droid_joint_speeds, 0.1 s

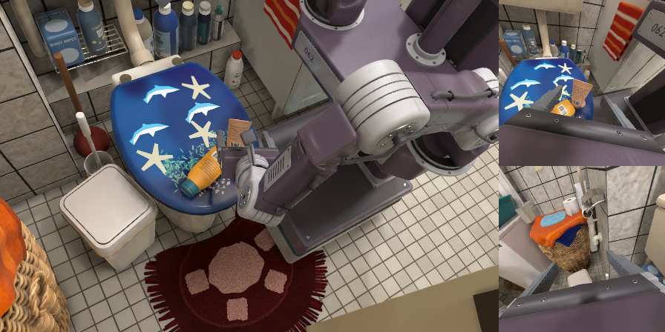R joints 38 -6 143 101 38 54, 443 -286 842, 86 9 -50, 7 -100 -5, 110. L joints -7 58 102 59 62 21, 342 -46 589, -35 -73 -59, -90 44 -1, 88. Torso joints 380. Camera 654 297 1361, -33 -32 -89, -86 49 15

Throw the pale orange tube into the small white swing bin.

[0.00, 0.00, 0.00, 0.00, 0.00, 0.00, 0.00, 0.00, 0.00, 0.00, 0.00, 0.00, 0.00, 0.20, 0.000]
